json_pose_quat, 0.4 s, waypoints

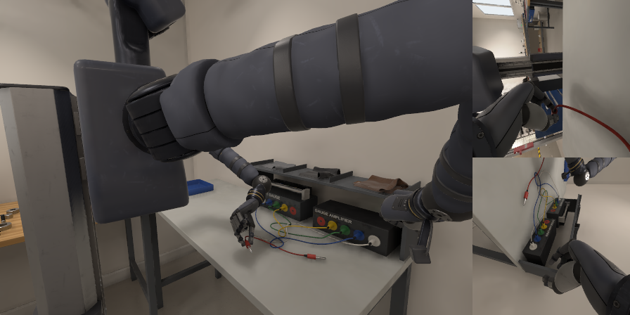R 602 -319 169, 79 0 -62, 0 100 0, 12, tips 14 28 124, 15 66 125, 7 43 74, -10 40 66, -22 39 60. L 336 6 64, -23 -73 -64, 96 -29 0, 1, tips 15 -36 125, 16 -59 127, 7 -45 63, -10 -43 56, -22 -42 51. Base. Camera -24 -542 432, 51 85 -15, 86 -52 -2
{"right": {"position": [0.602, -0.319, 0.169], "rotation": [0.438, 0.002, 0.899, 0.000], "gripper": 0.012, "thumb": [0.014, 0.028, 0.124], "index": [0.015, 0.066, 0.125], "middle": [0.007, 0.043, 0.074], "ring": [-0.010, 0.040, 0.066], "little": [-0.022, 0.039, 0.060]}, "left": {"position": [0.336, 0.006, 0.064], "rotation": [0.250, 0.728, 0.540, -0.340], "gripper": 0.001, "thumb": [0.015, -0.036, 0.125], "index": [0.016, -0.059, 0.127], "middle": [0.007, -0.045, 0.063], "ring": [-0.010, -0.043, 0.056], "little": [-0.022, -0.042, 0.051]}, "base": [0.000, 0.000, 0.000]}

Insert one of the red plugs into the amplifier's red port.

{"right": {"middle": [0.007, 0.044, 0.074], "ring": [-0.010, 0.041, 0.065], "little": [-0.021, 0.039, 0.060]}, "left": {"position": [0.367, 0.040, 0.076], "rotation": [0.309, 0.596, 0.683, -0.289], "gripper": 0.000, "thumb": [0.016, -0.051, 0.120], "index": [0.018, -0.042, 0.121], "little": [-0.021, -0.042, 0.051]}}
